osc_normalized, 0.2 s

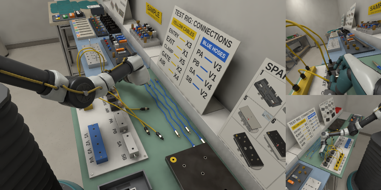R 531 -221 903, -26 74 -62, 92 39 9, 10, tips 17 29 106, 18 65 108, 6 43 72, -10 41 63, -22 40 57. Base. Camera -165 -668 1480, 72 27 -64, 35 -94 0

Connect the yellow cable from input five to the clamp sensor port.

[-0.019, -0.248, 0.070, -0.189, 0.039, -0.045, 0.81, 0.000, 0.000, 0.000, 0.000, 0.000, 0.000, 0.000, -0.001, 0.007, 0.000, 0.000, 0.007, 0.000, 0.000, 0.000, 0.000, 0.000, 0.000]
